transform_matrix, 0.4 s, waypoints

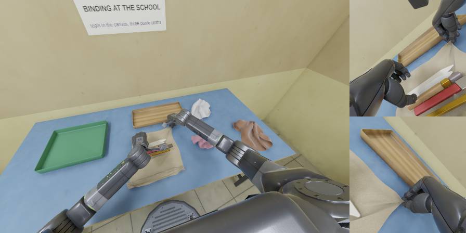R 570 -145 23, 5 0 -100, 98 21 5, 0, tips 15 42 125, 22 51 126, 4 47 126, -12 47 122, -28 49 109. L 472 42 51, 31 1 -95, -95 -1 -31, 46, tips 15 -16 125, 21 -77 125, 4 -77 126, -13 -77 122, -27 -79 109. Base. Camera 70 -23 663, 66 -19 -73, -27 -96 0
right matrix: -0.211 0.976 0.049 0.570 0.977 0.211 0.000 -0.145 -0.010 0.048 -0.999 0.023; gripper: 0.000; thumb: 0.015 0.042 0.125; index: 0.022 0.051 0.126; middle: 0.004 0.047 0.126; ring: -0.012 0.047 0.122; little: -0.028 0.049 0.109
left matrix: 0.007 -0.951 0.308 0.472 -1.000 -0.005 0.006 0.042 -0.004 -0.308 -0.951 0.051; gripper: 0.046; thumb: 0.015 -0.016 0.125; index: 0.021 -0.077 0.125; middle: 0.004 -0.077 0.126; ring: -0.013 -0.077 0.122; little: -0.027 -0.079 0.109
base: 0.000 0.000 0.000

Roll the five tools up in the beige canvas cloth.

right matrix: -0.211 0.976 0.050 0.570 0.977 0.211 0.000 -0.145 -0.011 0.048 -0.999 0.023; thumb: 0.016 0.054 0.121; index: 0.021 0.043 0.123; middle: 0.005 0.044 0.124; little: -0.028 0.050 0.109
left matrix: 0.006 -0.951 0.308 0.459 -1.000 -0.005 0.006 0.030 -0.004 -0.308 -0.951 0.045; thumb: 0.014 -0.016 0.124; little: -0.027 -0.080 0.109
